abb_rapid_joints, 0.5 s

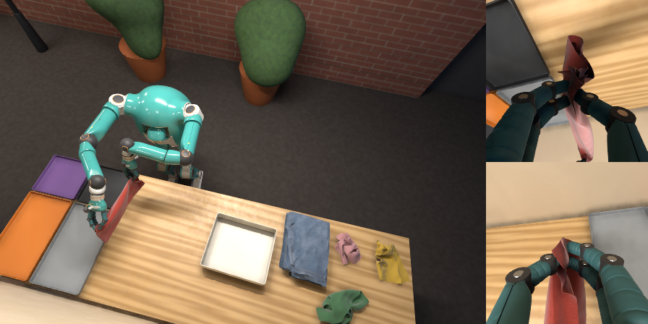R joints 108 35 -67 52 -121 64 -37, 785 -96 1114, 74 2 -67, -8 -99 -12, 0, tips 0 -11 147, 12 7 148, -12 5 148. L joints 105 32 -57 100 -105 101 153, 477 -43 1066, 36 -8 -93, 39 92 8, 0, tips 0 15 145, 12 -4 146, -12 -1 146. Torso joints 456. Base. Camera 1061 606 2483, -49 -2 -87, -13 99 5
T_ROB_R: MoveAbsJ [108.2,34.7,-67.0,52.0,-120.7,63.8,-36.7], vmax, fine, tool0;
T_ROB_R: g_MoveTo 0.0;
T_ROB_R: Set_thumb [0.0,-10.8,146.6];
T_ROB_R: Set_index [11.5,7.1,147.5];
T_ROB_R: Set_middle [-11.5,5.4,147.6];
T_ROB_L: MoveAbsJ [105.3,32.0,-57.1,100.5,-105.0,100.8,153.1], vmax, fine, tool0;
T_ROB_L: g_MoveTo 0.0;
T_ROB_L: Set_thumb [0.0,14.9,144.5];
T_ROB_L: Set_index [11.5,-3.6,145.6];
T_ROB_L: Set_middle [-11.5,-1.0,146.1];
Set_torso [455.6];
Set_base [0.0,0.0,0.0];

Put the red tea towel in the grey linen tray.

T_ROB_R: MoveAbsJ [108.2,34.6,-67.0,52.0,-120.7,63.7,-36.8], vmax, fine, tool0;
T_ROB_R: Set_thumb [0.0,8.2,137.0];
T_ROB_R: Set_index [11.5,-7.1,140.8];
T_ROB_R: Set_middle [-11.5,-9.5,140.2];
T_ROB_L: Set_thumb [0.0,-9.4,131.9];
T_ROB_L: Set_index [11.5,14.6,135.3];
T_ROB_L: Set_middle [-11.5,18.5,135.1];
Set_base [43.5,-84.8,2.1];
